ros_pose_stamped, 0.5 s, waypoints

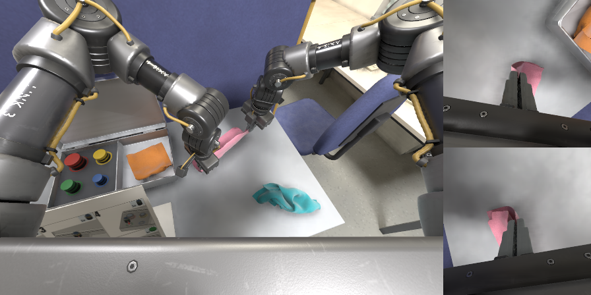R 568 -117 74, 12 11 -99, -74 -65 -17, 2. L 398 71 74, 13 12 -98, 73 66 18, 3. Base. Head 0 56. Camera 121 0 599, 56 0 -83, 0 -100 0
right_pose: {position: {x: 0.5683, y: -0.1174, z: 0.0744}, orientation: {x: -0.909, y: 0.408, z: -0.034, w: 0.076}}
right_gripper: {position: 0.0024}
left_pose: {position: {x: 0.3975, y: 0.0714, z: 0.0743}, orientation: {x: 0.406, y: 0.910, z: 0.081, w: 0.035}}
left_gripper: {position: 0.0027}
base: {forward: 0.0000, left: 0.0000, turn_left: 0.000}
head: {pan: -0.002, tilt: 0.981}

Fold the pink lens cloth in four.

right_pose: {position: {x: 0.5427, y: -0.1400, z: 0.0416}, orientation: {x: -0.909, y: 0.408, z: -0.034, w: 0.076}}
right_gripper: {position: 0.0000}
left_pose: {position: {x: 0.3713, y: 0.0485, z: 0.0410}, orientation: {x: 0.406, y: 0.910, z: 0.081, w: 0.035}}
left_gripper: {position: 0.0008}
